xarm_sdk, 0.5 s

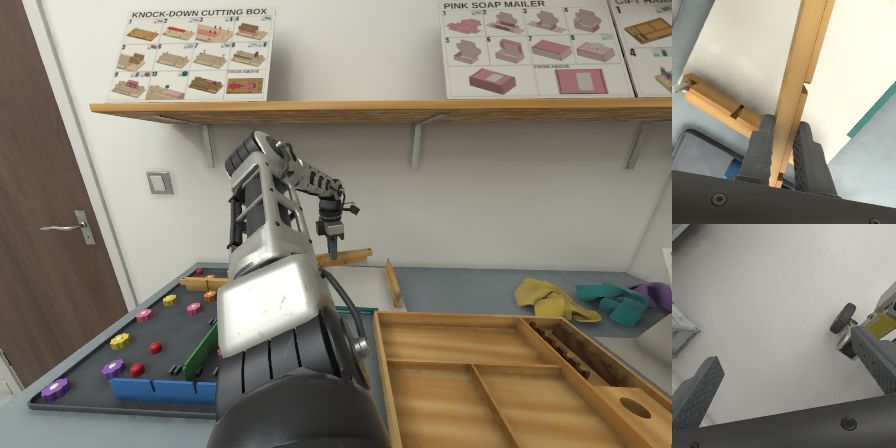R 272 -289 252, -32 -34 -88, -73 68 0, 110. L 158 731 138, 5 7 -100, 11 -99 -7, 17. Base. Head 80 18. Camera 56 92 448, 17 94 -31, 98 -17 0
right.set_servo_cartesian([271.8, -288.9, 251.8, 179.7, -27.9, -133.0])
right.set_gripper_position(850)
left.set_servo_cartesian([158.3, 731.3, 138.1, -176.1, -3.2, 6.0])
left.set_gripper_position(133)
base.move(0.0, 0.0, 0.0)
head.move(80.0, 17.9)

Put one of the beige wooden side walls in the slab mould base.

right.set_servo_cartesian([272.0, -289.1, 251.9, 179.7, -27.9, -133.0])
left.set_servo_cartesian([220.2, 782.0, 133.3, -169.9, -3.2, -8.4])
left.set_gripper_position(86)
head.move(79.9, 17.9)
